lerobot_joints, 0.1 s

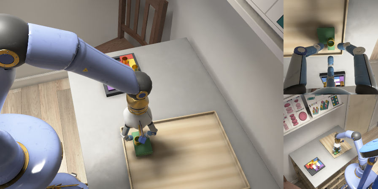R joints 1 27 3 110 -2 44 -142, 491 18 86, -1 1 -100, -82 57 1, 42, tips 0 -29 146, 25 15 146, -25 14 147. Torso joints 544. Base. Camera 393 -410 864, 15 59 -79, 97 -24 1
{"j1.pos": 0.7, "j2.pos": 26.9, "j3.pos": 3.5, "j4.pos": 109.9, "j5.pos": -1.8, "j6.pos": 43.6, "j7.pos": -141.6, "grip.pos": 29, "thumb_x.pos": 0.0, "thumb_y.pos": -29.0, "thumb_z.pos": 146.4, "index_x.pos": 24.7, "index_y.pos": 14.7, "index_z.pos": 146.3, "middle_x.pos": -25.3, "middle_y.pos": 14.2, "middle_z.pos": 146.5, "t1.pos": 543.9, "forward.pos": 0.0, "left.pos": 0.0, "turn_left.pos": 0.0}

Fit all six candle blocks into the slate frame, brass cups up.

{"j1.pos": 1.3, "j2.pos": 29.3, "j3.pos": 3.3, "j4.pos": 110.9, "j5.pos": -2.3, "j6.pos": 40.1, "j7.pos": -141.8, "grip.pos": 30, "thumb_x.pos": 0.0, "thumb_y.pos": -28.5, "thumb_z.pos": 146.3, "index_x.pos": 24.8, "index_y.pos": 14.9, "index_z.pos": 146.3, "middle_x.pos": -25.4, "middle_y.pos": 14.2, "middle_z.pos": 146.4, "t1.pos": 543.9, "forward.pos": 0.0, "left.pos": 0.0, "turn_left.pos": 0.0}
